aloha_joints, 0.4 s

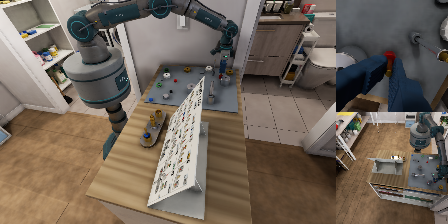R joints -15 75 43 0 62 15, 762 193 57, 0 0 -100, 0 100 0, 9. Torso joints 305. Base. Camera 694 -761 615, -23 68 -70, 97 24 -8
[-0.258, 1.306, 0.750, -0.002, 1.080, 0.256, 0.09, 0.305, 0.000, 0.000, 0.000]

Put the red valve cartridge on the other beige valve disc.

[-0.259, 1.275, 0.768, -0.002, 1.094, 0.257, 0.06, 0.305, 0.000, 0.000, 0.000]
